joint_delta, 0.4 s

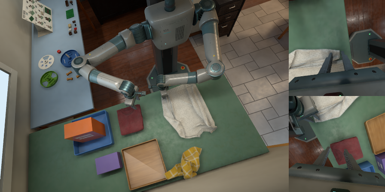R joints 114 71 -110 122 98 -88 -8, 477 -402 211, 0 0 -100, 84 -54 0, 60. L joints 80 -10 -102 97 79 -81 17, 404 -190 22, 0 0 -100, -100 4 0, 36. Torso joints 684. Base. Camera 898 -292 1244, -40 -4 -91, 27 95 -16

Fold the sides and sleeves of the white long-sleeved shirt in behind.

L494500494494494504497500 B500500500
